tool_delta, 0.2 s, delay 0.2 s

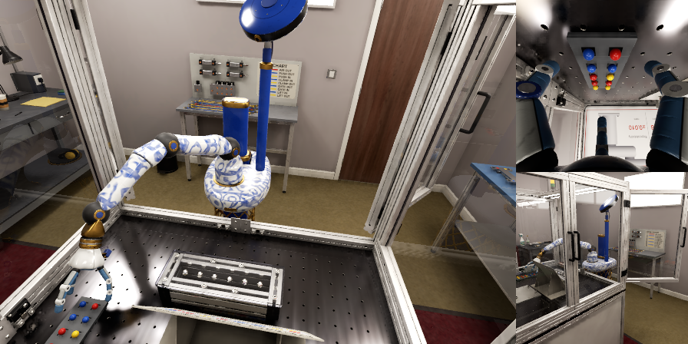R -497 756 467, -8 78 -62, 80 -32 -51, 132, tips 0 -74 147, 64 37 147, -64 37 147. Base. Camera 1682, 3 52 85, 100 -5 0

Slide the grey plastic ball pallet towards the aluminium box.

R503498505500499500501t500500500i500500500m500500500 B500500500
